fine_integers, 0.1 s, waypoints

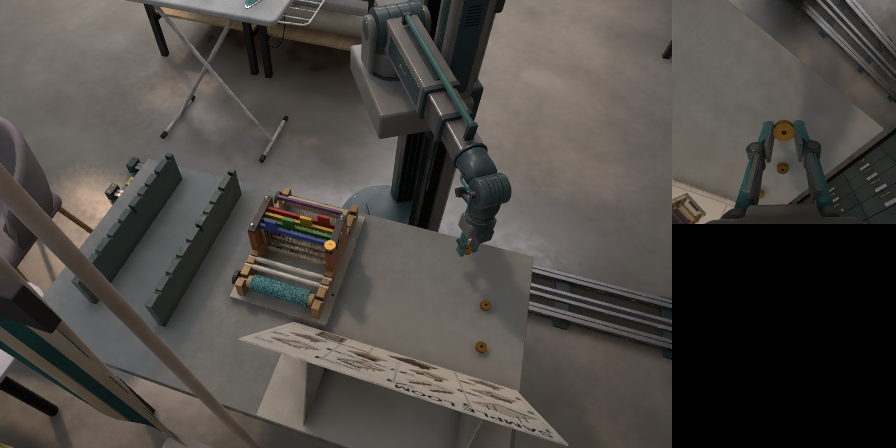R 16 599 73, 0 0 -100, -99 -11 0, 25. Base. Camera 491 1188 1109, -13 -58 -81, -97 22 -1
1611,59913,7271,23443,-20886,-26,2492,0,0,0

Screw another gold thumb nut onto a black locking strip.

10069,56365,13329,26996,-16004,-66,0,26,29,7
